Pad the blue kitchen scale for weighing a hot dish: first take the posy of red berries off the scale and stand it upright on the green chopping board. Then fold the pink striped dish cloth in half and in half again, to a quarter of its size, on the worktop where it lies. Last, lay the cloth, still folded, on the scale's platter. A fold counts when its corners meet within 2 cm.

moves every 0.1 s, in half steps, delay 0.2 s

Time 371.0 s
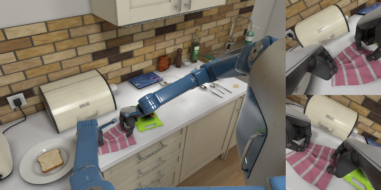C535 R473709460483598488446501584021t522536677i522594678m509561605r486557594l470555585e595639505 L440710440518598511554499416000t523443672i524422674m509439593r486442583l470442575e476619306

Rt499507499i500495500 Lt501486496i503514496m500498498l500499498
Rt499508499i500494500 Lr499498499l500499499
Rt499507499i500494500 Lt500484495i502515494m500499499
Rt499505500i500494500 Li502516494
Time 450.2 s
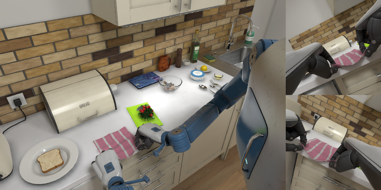C535 R492709434461590517447462576000t521557677i523577678m509563595r486559585l470558577e613666481 L458709411483576563545562436000t522444675i523424676m510436589r486439580l469441572e522671252

R497462505497500498500t501509497i502492497m500500497r499501498l500501498e485492511 L496468509474502482500e407432518
R497456505493500495500t501510497i502491497m500501496r500501497l500501497e484490513 L495468507474500484500e419436521
R495454507490500493500t501511496i502490496r500501497 L497460508479500485500e431442525
R495452507487500491500i501490497m500501497r500501497l500501498 L496448509482502487500e436444528
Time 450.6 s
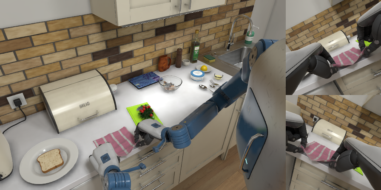C535 R491703435460590517447462576000t522557677i523577678m509563594r486559584l469558576e611665483 L457705413492586550551547428000t522444675i523424676m510436589r486439580l469441572e508662254

R491454513485500490500 L493442510484502489500e439444528
R489460516484500489500i501489496 L492444511484502489500
R485470521482500487500t501514495i502487495r500501499 L487454518480500486500
R483478525480500486500t501512496i502489496m500500499l501500499 L482464526477500484500
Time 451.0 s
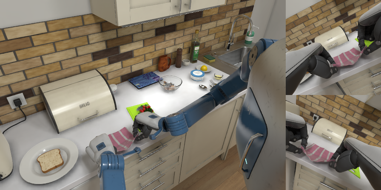C535 R490694437466594509445472579000t522557676i524576678m509564590r486560580l469559573e608662487 L456697414500592539555532423000t522444675i523424676m510436589r486439580l469441572e496652258

R481484531480500486500t501510497i502491497 L476478534474502484500
R480490532480500486500t501513496i502489496 L475486536474502484500
R483494527482500487500t501515495i502486495 L478492531479500485500
R487494518487500491500t501517494i502484494 L484492523484500489500
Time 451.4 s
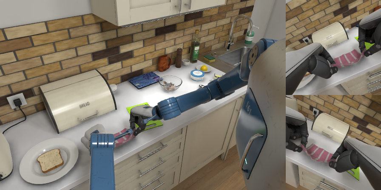C535 R487690441475597496443488581000t522556676i524576678m509564589r486561580l469559572e605658491 L453690418510596525558515420000t522444675i523424676m510436589r486439580l469441572e485641269

R494494508493500495500t502519493i503482493 L493494510
Rt502518494i503484494 L499494502496500499500
Rt501511497i501491497r499501499
Rt501510497
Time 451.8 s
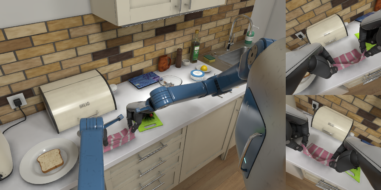C535 R484690445482597487442500582000t521557676i523576678m509564589r486561580l469559572e603655493 L450690423519597513558500418000t522444675i524424676m510436589r486439580l469441572e480634281

hold
hold
hold
R501498498
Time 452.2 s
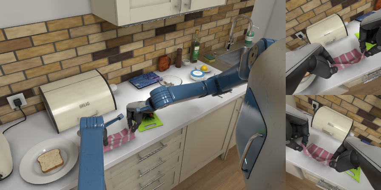C535 R484690445482597487442500582000t521557677i523576678m509564589r485562579l469560572e604655493 L450690423519597512558499418000t522444675i524424676m510436589r486439580l469441572e480634282

hold
hold
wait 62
R496502509493500495500 L494502508495500497500
R487508522489500492500 L486508520489500492500
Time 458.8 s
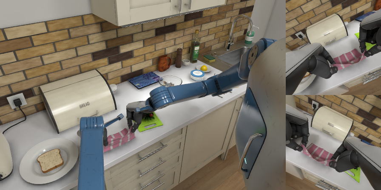C535 R484690445482597487442500582000t521557677i523576678m509564589r485562579l469560572e604655493 L450690423519597512558499418000t522444675i524424676m510436589r486439580l469441572e480634282

R479512534484502489500t501512496i502489496 L478512531484500489500
R476516534482500487500t501514495i502487495 L476514537482500487500
R477514533481500489500t502516494i503485494 L476516534482500487500
R479512529482500490500t502518493i503483493 L477514533482500490500
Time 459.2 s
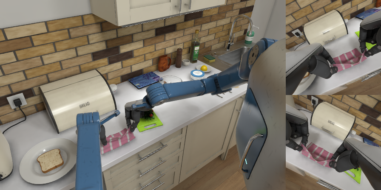C535 R482692449487597480443509582000t521557677i523576678m509564589r485562579l469560572e603654494 L447692426524597506558491419000t522444675i524424676m510436589r486439580l469441572e479631290

R486512524484500491500t502521493i503481493 L482514526484500491500
R485514521487500491500t502523492i503479492 L487512522487500494500
R486516520490502493500e484496501 L489516516491498496500e508474569
R486518520492502494500i504478491 L489518516491498496500e507468566
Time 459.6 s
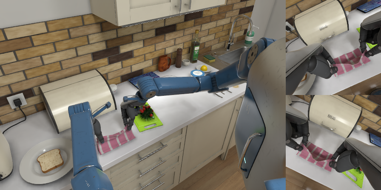C535 R477695454495595468444524579000t521557676i523576678m509564589r485562579l469560572e601653495 L443695433533594494555475421000t522444675i524424676m510436589r486439580l469441572e479626308

R489520519492500494500 L487520515491500496500e511468571
R490520518489500495500t502520493i503481493 L489520516491500496500e519476577
R490518518491500496500t502518494i503484494 L489520516491500496500e526476584
R491518516492500494500t502520493i503481493 L489518516492500497500e530474590
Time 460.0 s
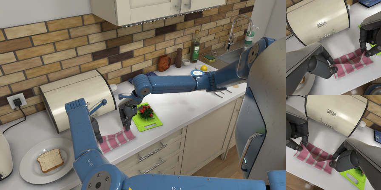C535 R475700458500592461446533577000t521557677i523576678m509564589r485562579l469560572e598652496 L440700437538592487554467423000t522444675i524424676m510436589r486439580l469441572e480621321

R490520515492500494500t502519493i503483493 L490520515492500497500e539472601
R491516513493502495500t502521493i503481493 L491516513492500497500
R494510508497502498500t503523491i504479491
Rt503524491i504478491
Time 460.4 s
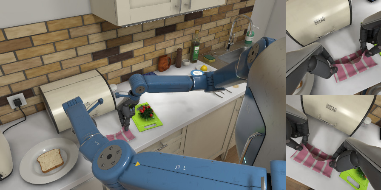C535 R473704462504589455447540575000t521557677i523575678m509564589r485562579l469560572e596652495 L438704440542589481552459425000t522444675i524424676m510436589r486439580l469441572e485616336

Rt502518494i503484494 L503496492
Rt501512496i502490496
R502498497500500500500
hold
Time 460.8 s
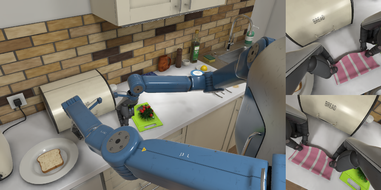C535 R472706463505588453448542574000t521557677i523575678m509564589r485562579l469560572e595653495 L437706442543588479552457426000t522444675i524424676m510436589r486439580l469441572e489614343

hold
Ri501489497
L506496495
L509494491
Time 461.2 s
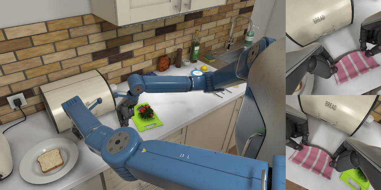C535 R472706463505588453448543574000t522557677i524576678m509564589r485562579l469560572e595653495 L437706441542588479552457426000t522444675i524424676m510436589r486439580l469441572e489614343

hold
hold
hold
hold
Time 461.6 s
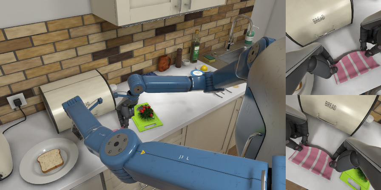C535 R472706463505588453448543574000t521556677i523575678m509564589r485562579l469560572e595653495 L437706441542588479552458426000t522444675i524424676m510436589r486439580l469441572e488614341

hold
hold
hold
hold
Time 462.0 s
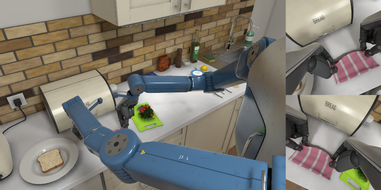C535 R472706463505588453448543574000t521556677i523575678m509564589r485562579l469560572e595653495 L437706441542588479552457426000t522444675i524424676m510436589r486439580l469441572e488614342

hold
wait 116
Rt501508497i501494497m500500502r500499501l501499502 Lt501486495i502512495m500500501r500500501l500500501
Rt500492500i499510500m500498507r500500505 Lt500500498i500498499m500503505r500501502l500500504
Rt500477500i498526501m500498513r500497507l502496508 Lt500515501i498483502m499501509r500502507l501503509
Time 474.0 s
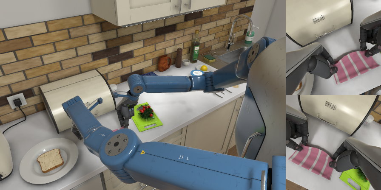C535 R472706463505588453448543574000t521556677i523575678m509564589r485562579l469560572e595653495 L437706441542588479552457426000t522444675i524424676m510436589r486439580l469441572e488614342

Rt500472500i498523500m500499507r500497511l501498507 Lt500520502i498479502m499501512r500503512l501503509
Rt500481500i499518500m500500503l500499505 Lt500518502i498482502l501502506
Ri500508499m499500503r500499506l500500502 Lt499508500i499493500m500501505r500501506l501501503
Rl500500502 Lt500502500m500500503l501500502
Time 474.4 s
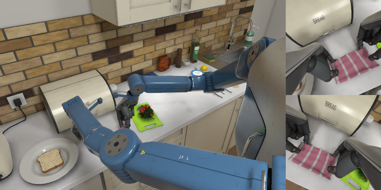C535 R472706463505588453448543574026t521533677i522599678m509562600r486558590l470556580e595653495 L437706441542588479552457426017t522460676i522407678m509438602r486442590l469444582e488614342

Rm500500503l500500502
Ri499502500m500500503l501500503
Rl501500502
R500496500502500501500l501499502 L504494498502498501500
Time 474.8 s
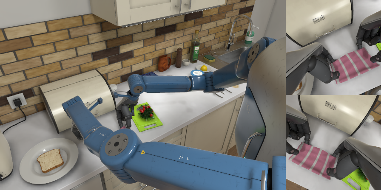C535 R472706463505588453448543574033t521528677i522604678m509562603r486557594l469556583e595653495 L437706441542588479552457426023t521465677i522402678m509438605r486443594l470444584e488614342

R498496503505500503500 L502494501505498503500
R495496507508500506500 L498494503507500505500
R494496508508500506500 L497494505508500506500
R494496508508500506500i500499500 L497494505508500506500
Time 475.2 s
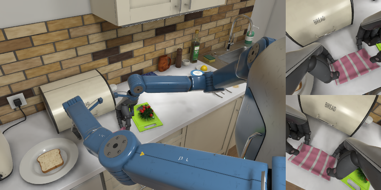C535 R471706464504589455447540575034t521528677i521606678m509562605r486557594l470555585e595653495 L437705442541589481553459426023t521465677i522402678m509438605r486443594l470444585e488615341

R494496508508500506500 L498496503508500506500
R494496508513500509500 L495494507511500508500
R494494513518500513500 L493494510515500510500
R492490514521500515500 L490492510520500514500
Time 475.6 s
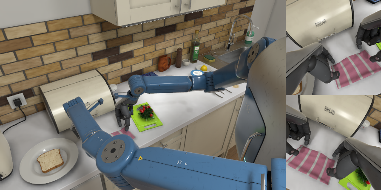C535 R469705466500592460446534577034t521528677i521605678m509562605r486557594l470555585e596652495 L435705444538591485554465423023t521465677i522402678m509438605r486443594l470444585e486616338

R491484513523500516500 L492490511521500515500
R493472510520500514500 L495480507521498515500
R497454500516500511500 L499464504519498511500e483502459
R499446492516500509500 L500450497516500509500e481494457
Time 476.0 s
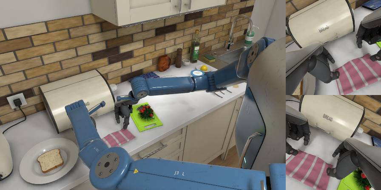C535 R467704470491596474443517581034t521528677i521605678m509562605r486557594l470555585e598652496 L432704448529596497556480420023t521465677i522402678m509438605r486443594l470444585e483619330

R499448477517500504500 L497444490514500508500e481490457
R498462464515500496500 L493448468513500506500
R498472454514500490500 L483454444
R497482449514500488500 L475460424504500501500
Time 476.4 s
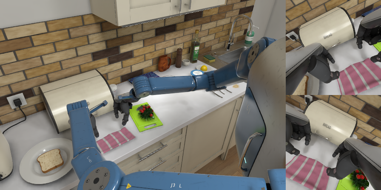C535 R466694469486598484443505582034t521528677i521605678m509562605r486557594l470555585e598651496 L431695448522597507558493419023t522465677i522402678m509438605r486443594l470444585e479618318

R497484452514500488500 L474462416503500500500
R498486464510498490500 L475464414503500500500e484492425
R501492481 L475464414503500500500e486488426
R502496494 L477466425503502500500e489488439
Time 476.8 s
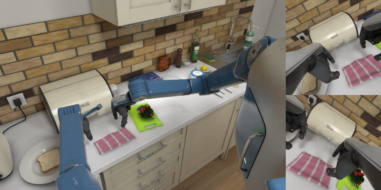C535 R465691461493600494443501582034t521528677i521605678m509562605r486557594l470555585e588654492 L426688434519598511558498419023t522465677i522402678m509438605r486443594l470444585e474617302

Re490496500 L482472439
L489482460
L495492479
L500498493500500500500
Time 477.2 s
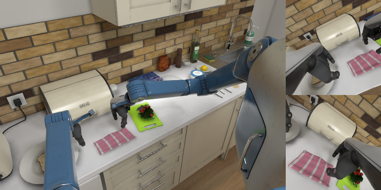C535 R466690460495600495442501582034t521528677i521605678m509562605r486557594l470555585e585654491 L422682420518598513558500418023t522465677i522402678m509438605r486443594l470444585e471615287

hold
hold
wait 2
L500498497
hold
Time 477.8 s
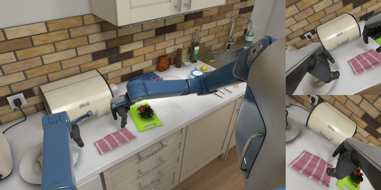C535 R465690459495600495442502582034t521528677i521605678m509562605r486557594l470555585e585654492 L421682419518597513558500418023t522465677i522402678m509438605r486443594l470444585e471614284

R504498498
L503498500
R502496497
hold
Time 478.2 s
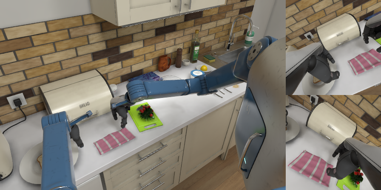C535 R466690460495600494442502582034t521528677i521605678m509562605r486557594l470555585e585654492 L421682419518597513558500418023t522465677i522402678m509438605r486443594l470444585e471614285

R499500494501502498500t500502500i500499500
R494510481502508497500
R486522468502514497500t501510498i501491499m500500498r500500498l500501498
R479532456503518495500t500501500i500499500m500500501r501500500l500501500
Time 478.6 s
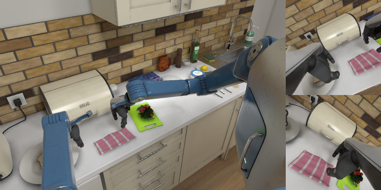C535 R465691459495600495443502582033t521529677i521605678m509562605r486557594l470555585e584654491 L421682420518597513558500418023t522465677i522402678m509438605r486443594l470444585e471615285

R475538453506520495500t500503500i500498500m500500501r500500501
R474540450506520495500t499496501i499502501r500500501
R477540457505518493500
R486540471502512497500l500499500e463518459
